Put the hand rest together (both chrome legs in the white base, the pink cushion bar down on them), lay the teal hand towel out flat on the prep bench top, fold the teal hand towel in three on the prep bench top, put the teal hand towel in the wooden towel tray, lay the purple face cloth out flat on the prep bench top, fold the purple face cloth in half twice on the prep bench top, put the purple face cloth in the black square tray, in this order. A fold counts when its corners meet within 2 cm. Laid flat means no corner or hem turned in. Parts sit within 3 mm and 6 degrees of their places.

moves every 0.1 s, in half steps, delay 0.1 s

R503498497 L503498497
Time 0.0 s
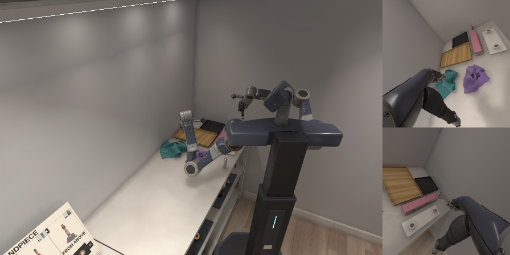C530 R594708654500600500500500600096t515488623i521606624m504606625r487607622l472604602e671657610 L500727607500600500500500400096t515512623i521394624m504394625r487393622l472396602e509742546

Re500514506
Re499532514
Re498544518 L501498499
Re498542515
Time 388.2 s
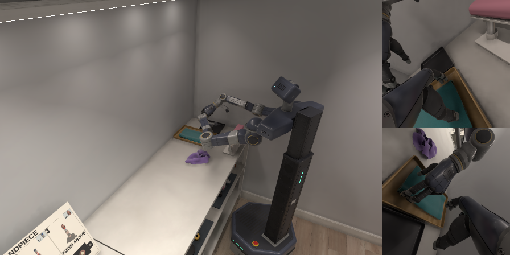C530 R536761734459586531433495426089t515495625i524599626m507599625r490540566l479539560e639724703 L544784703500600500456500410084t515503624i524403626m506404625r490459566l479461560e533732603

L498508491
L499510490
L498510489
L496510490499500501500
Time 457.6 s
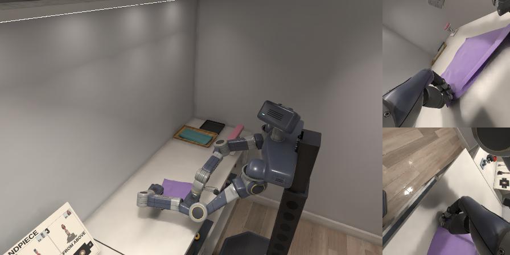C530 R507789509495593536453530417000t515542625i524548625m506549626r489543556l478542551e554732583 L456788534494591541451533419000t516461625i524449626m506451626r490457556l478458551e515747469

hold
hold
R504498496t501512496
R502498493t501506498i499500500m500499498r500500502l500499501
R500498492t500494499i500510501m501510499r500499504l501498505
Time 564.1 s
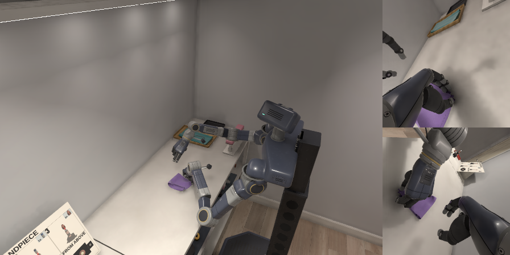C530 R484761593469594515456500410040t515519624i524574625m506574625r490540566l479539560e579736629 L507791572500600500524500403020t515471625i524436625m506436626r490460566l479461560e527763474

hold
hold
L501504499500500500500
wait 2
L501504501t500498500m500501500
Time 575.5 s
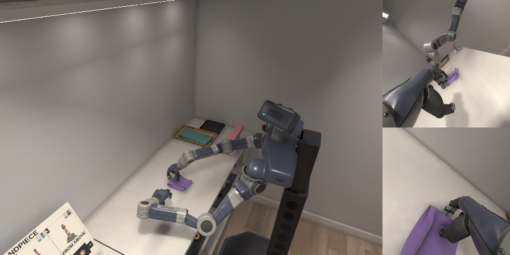C530 R479791574507600496414508551028t515526624i524569625m506568625r490540566l479539560e565744605 L470773509513588546457547423044t515483624i524424625m506424626r490460566l479461560e523749453

Rt500506499i500498500m500498500r500501499l500500499
Rt501510498i499495499m500496499r500500497l500500497
Rt501510498m500495499r500500497l501500497
Rt500496501i500500501m500501501r500500501l500500501
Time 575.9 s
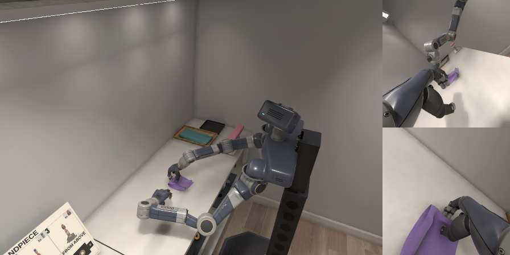C530 R479791574507600496414508551017t516533623i523565625m506565624r490540564l479539558e566744605 L470773510513588546457547423044t515483624i524424625m506424626r490460566l479461560e523749453

Ri501502501r500500502l500500502
Ri501503501m500503501
Rr500500501l500500501
Rt500503500i501499500m500497500
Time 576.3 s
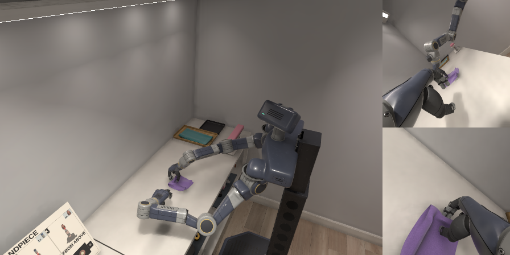C530 R480791574507600496414508551023t515528624i524565625m506566625r490540565l479539559e566744605 L470773509513588546457547423044t515483624i524424625m506424626r490460566l479461560e523749453

R501500499t500506500i500496500m500495500
R503502497i500495500m500495500
R506502497t500505500i500495500m500495500
R507502499t500505500i500495500m500495500
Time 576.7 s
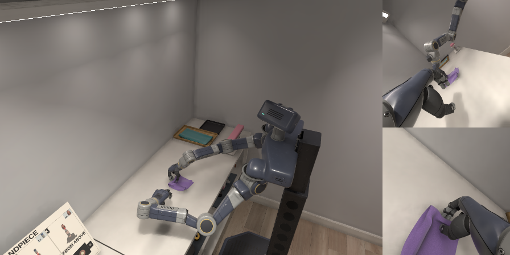C530 R479791573507600496414508551014t515533624i524561625m506561625r490540566l479539560e566744605 L470773510513588546457547423044t515483624i524424625m506424626r490460566l479461560e523749453

Ri500495500m500495500
Rt500505500i500495500m500494500
Rt499505500i500494500m500494500
Rt499506500i500494500m500494500
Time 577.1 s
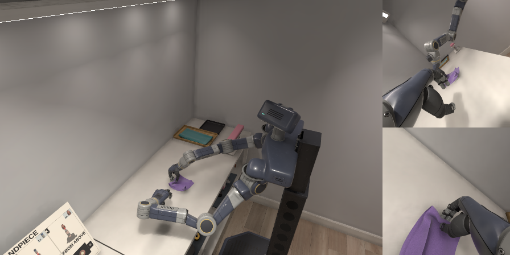C530 R480791573507600496414508551005t516536625i524556626m506556626r490540566l479539560e566744605 L470773509513588546457547423044t515483624i524424625m506424626r490460566l479461560e523749453

Rt499508499i499493499m500493499
Rt500504499i499492499m500492499
Rt500507498i499496499m500496498
Rt500512496i499495498m499495497r500500499l500500499
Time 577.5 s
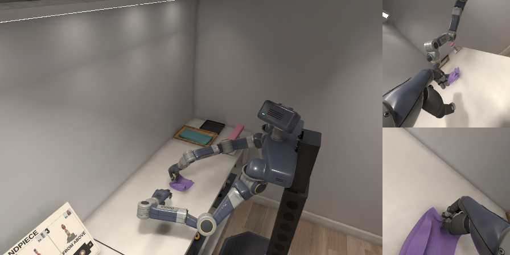C530 R480791573507600496414508551000t516536626i524551626m507552627r490540566l479539560e566744605 L470773509513588546457547423044t515483624i524424625m506424626r490460566l479461560e523749453

Rt500517495i498494498m499494496r500500497l500500497
Rt501518494m499493496l501500497
Ri498494498r500500497
Rr500500497l501501498
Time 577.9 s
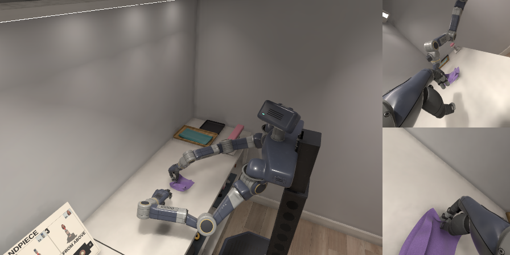C530 R480791573507600496414508550000t515537626i524550626m506552626r490540563l479539557e566744605 L470773509513588546457547423044t515483624i524424625m506424626r490460566l479461560e523749453

Rl500500498
Rr500500497l500500498
R504500502t501522492i497491496m499491495r500500497l500500498
R506494500t501523492m499490495l500501498
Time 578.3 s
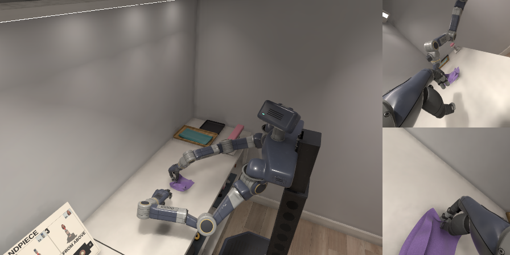C530 R480791573507600495414508550000t515538626i524550626m506552626r490540560l479539554e566744605 L470773509513588546457547423044t515483624i524424625m506424626r490460566l479461560e523749453

R503482500i497490496r500501498l500501498
R501468501r500501498l500501498
R503466500
R503476500r499501499l500501499
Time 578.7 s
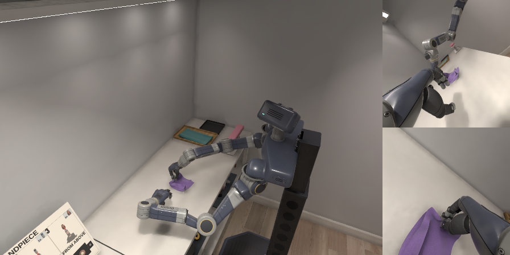C530 R480786573507600496414508550000t516539625i524552626m506552626r490541557l479541552e565743606 L470773510513588546457547423044t515483624i524424625m506424626r490460566l479461560e523749453

R503488503
Rr500502499
R503498500
hold
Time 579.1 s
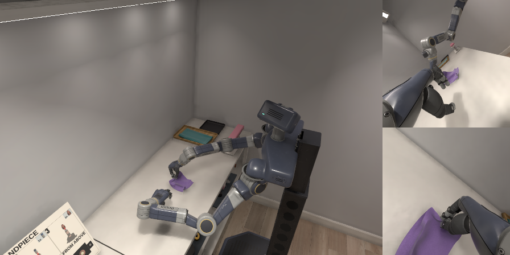C530 R480784574507600496414508551000t516539626i524552626m506552626r490542556l478542551e565742606 L470773510513588546457547423044t515483624i524424625m506424626r490460566l479461560e523749453

R503498500
hold
R503494500
R509484498
R518468490
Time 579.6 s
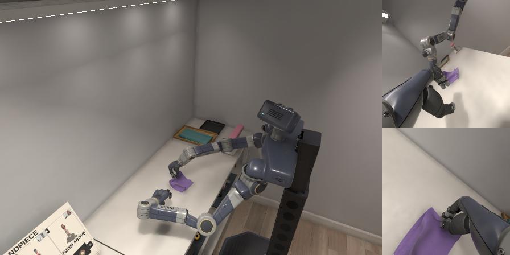C530 R480783573507600496414508550000t516539626i524552626m506552626r490543556l478542551e565742606 L470773510513588546457547423044t515483624i524424625m506424626r490460566l479461560e523749453

R531446483
R539426478e490476509
R542412478 Le497496497
R539414481
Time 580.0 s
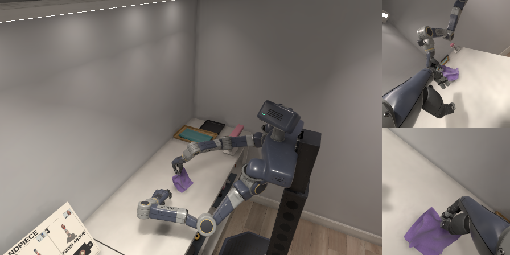C530 R487771569507600496414508550000t516539626i524552626m506552626r490543556l478542551e564739608 L470773510513588546457547423044t515483624i524424625m506424626r490460566l479461560e523749453

R526436487
R515462492
R506480497
hold
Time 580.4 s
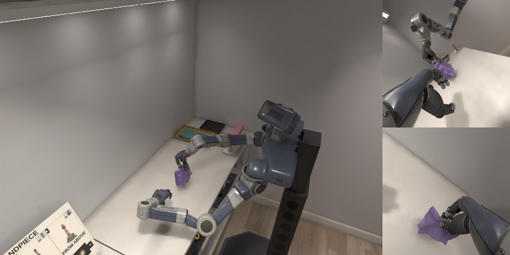C530 R491758566507600496414508551000t516539626i524552626m506552626r490543556l478542551e562734608 L470773509513588546457547423044t515483624i524424625m506424626r490460566l479461560e523749452

hold
hold
hold
hold
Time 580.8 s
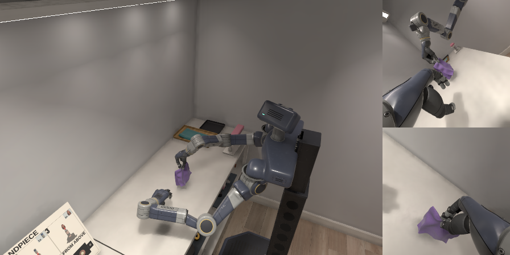C530 R491758566507600496414508550000t516539626i524552626m506552626r490543556l478542551e562734608 L470773510513588546457547423044t515483624i524424625m506424626r490460566l479461560e523749452

hold
hold
hold
hold
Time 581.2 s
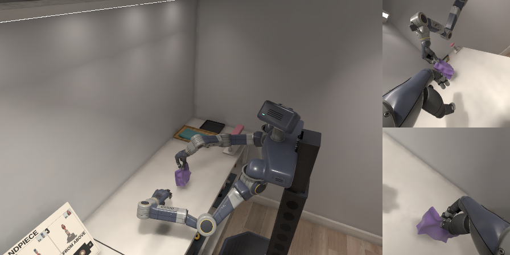C530 R491758566507600496414508550000t516539626i524552626m506552626r490543556l478542551e562734608 L470773510513588546457547423044t515483624i524424625m506424626r490460566l479461560e523749452

hold
hold
hold
hold
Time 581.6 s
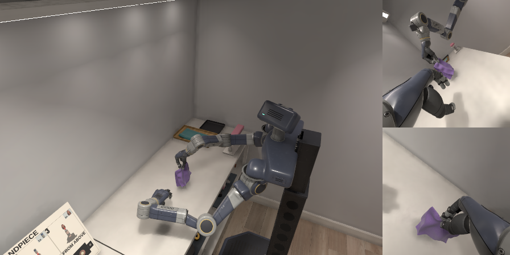C530 R491758566507600496414508551000t516539626i524552626m506552626r490543556l478542551e562734608 L470773510513588546457547423044t515483624i524424625m506424626r490460566l479461560e523749452

hold
hold
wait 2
R504498507500504500500
R506496516500508500500
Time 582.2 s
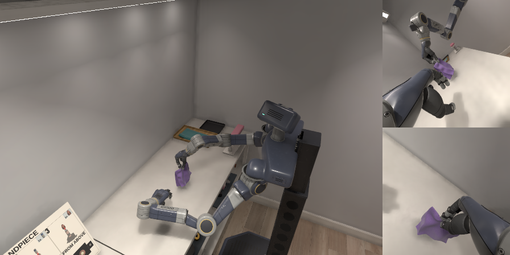C530 R491758566507600496414508550000t516539626i524552626m506552626r490543556l478542551e562734608 L470773510513588546457547423044t515483624i524424625m506424626r490460566l479461560e523749452

R508494530500512500500
R509492540500518500500
R510488550500524500500
R510486556500526500500
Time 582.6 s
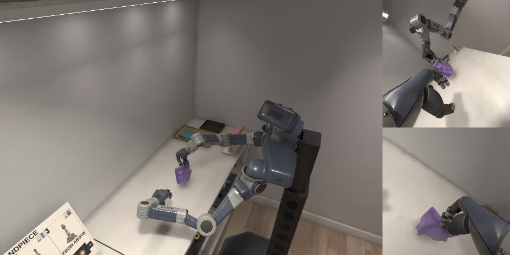C530 R492757572507600495419508558000t516539626i524552626m506552626r490543556l478542551e563734610 L470773510513588546457547423044t515483624i524424625m506424626r490460566l479461560e523749452

R511488557500528500500e506490519
R511488554500528500500
R513488556503528500500
R514492557503528500500
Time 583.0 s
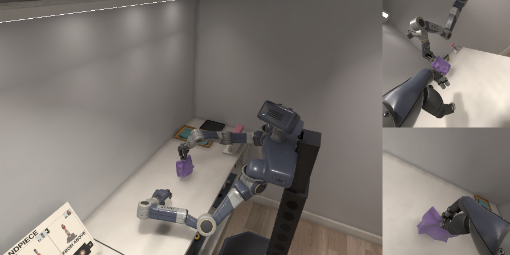C530 R494755584506600493433509574000t516539626i524552626m506552626r490543556l478542551e565732614 L470773510513588546457547423044t515483624i524424625m506424626r490460566l479461560e523749452

R514492560500528500500
R511490560500528500500
R513490559500528500500
R513490556500526500500e506488516
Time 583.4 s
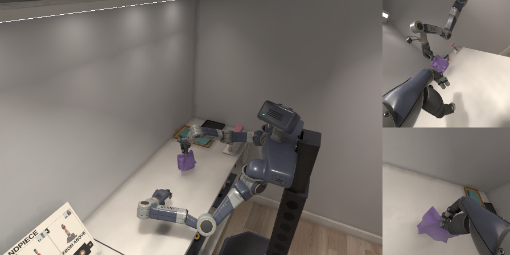C530 R496753597504600493451508587000t516539625i524552626m506552626r490543556l478542551e567732617 L470773510513588546457547423044t515483624i524424625m506424626r490460566l479461560e523749452

R513490556500526500500
R511490557501528501500
R511492557503528500500e506484516
R514494557501528499500e509474522
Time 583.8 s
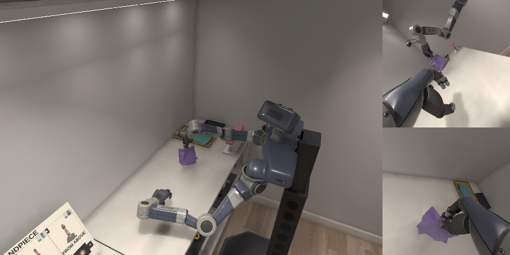C530 R498751610502600493470508595000t516539625i524552626m506551626r490543556l478542551e569730621 L470773510513588546457547423044t515483624i524424625m506424626r490460566l479461560e523749452

R516494556500528500500e511470525
R516494556500528500500e512470522
R516490556500526500500e510470520
R514490555500526500500e510470518
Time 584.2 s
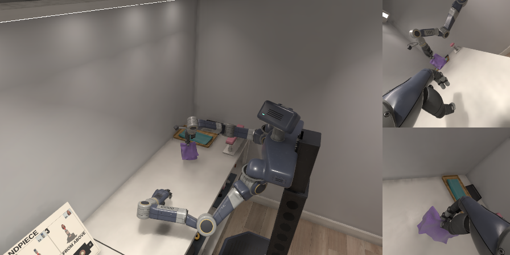C530 R501750622501600493491507599000t516539625i524552626m506551626r490543556l478542551e571724626 L470773510513588546457547423044t515483624i524424625m506424626r490460566l479461560e523749452

R514492555501528501500e508472515
R516492553501528501500e506474513
R517496552500528500500
R517496552500528500500e501484504 L503496500501500501500
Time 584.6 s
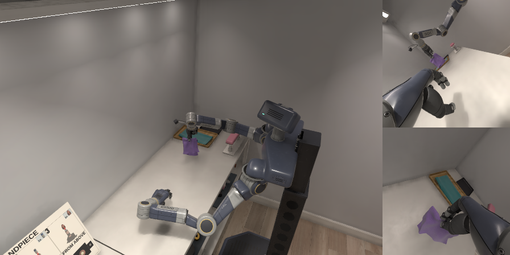C530 R504748634499600493512507599000t516539625i524552626m506551626r490543556l478542551e573718630 L470773510513588546457547423044t515483624i524424625m506424626r490460566l479461560e523749452

R517498552500526500500
R519498553500526500500
R517498549501526501500
R514496539501522501500e497486500
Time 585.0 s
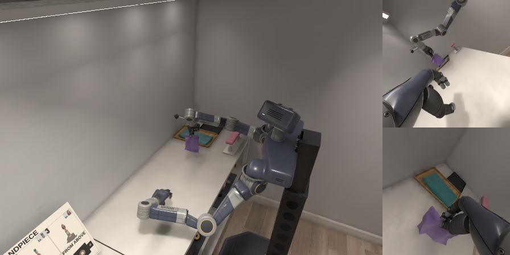C530 R507748646498600493533507594000t516539625i524552626m506551626r490543556l478542551e574716631 L470773510512588547457547423044t515483624i524424625m506424626r490460566l479461560e523749452

R509496527500514500500
R505496517500508500500
R504498507
hold
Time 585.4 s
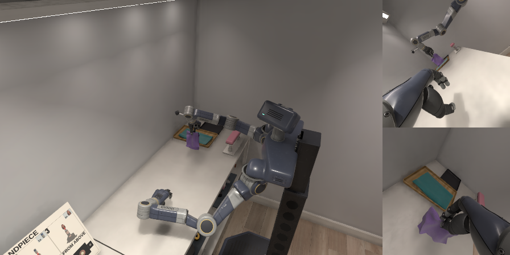C530 R509747653497600493544507589000t516539625i524552626m506551626r490543556l478542551e574714631 L470773510512588547457547423044t515483624i524424625m506424626r490460566l479461560e523749452

hold
hold
hold
R501500499
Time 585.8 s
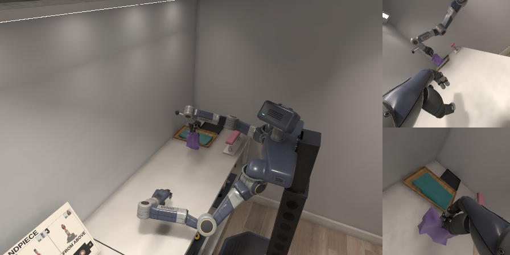C530 R509747653497600494544507589000t516539625i524552626m506551626r490543556l478542551e574714631 L470773510512588547457547423044t515483624i524424625m506424626r490460566l479461560e523749452

hold
hold
hold
B500499500
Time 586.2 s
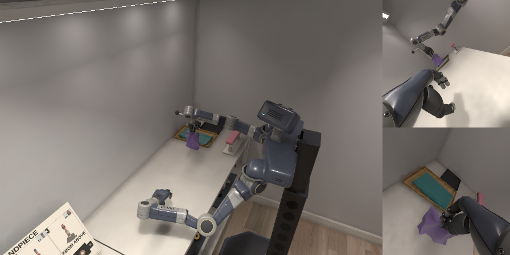C530 R508748653497600494544507589000t516539625i524552626m506551626r490543556l478542551e574714631 L470773510512588547457547423044t515483624i524424625m506424626r490460566l479461560e523749452

B500491500
B500479501
B500467501
B501456501
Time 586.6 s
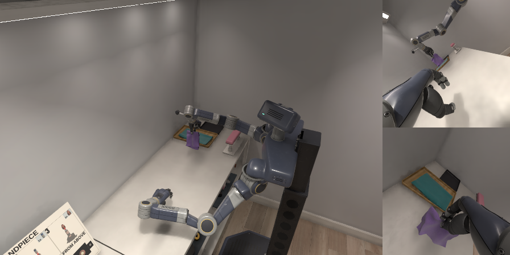C530 R509747655497600494544506590000t516539625i524552626m506551626r490543556l478542551e576714635 L472773512513587547457548423044t515483624i524424625m506424626r490460566l479461560e525749456

B501447501
B501441502
B501439502
B501439502
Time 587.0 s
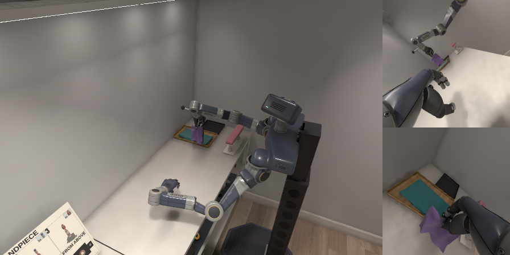C530 R519748677497600494544507590000t516539625i524552626m506551626r490543556l478542551e585714655 L482773533512588547457547423044t515483624i524424625m506424626r490460566l479461560e535749476

R503498497 B501441501
B500446501
B500454501
B501464501
